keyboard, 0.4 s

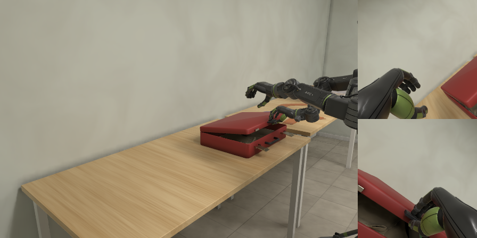R 523 458 1605, -52 70 49, -51 -71 48, 9, tips 16 29 126, 21 52 125, 4 54 125, -12 58 121, -28 50 109. L 346 275 1297, -32 76 56, 40 64 -65, 42, tips 15 -18 125, 21 -76 125, 4 -75 125, -13 -76 121, -28 -78 109. Base. Camera 628, -1 26 96, 100 2 0

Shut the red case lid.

R> d4 f30 s4 i1 j1 x9 index 0 1 -1 L> x1
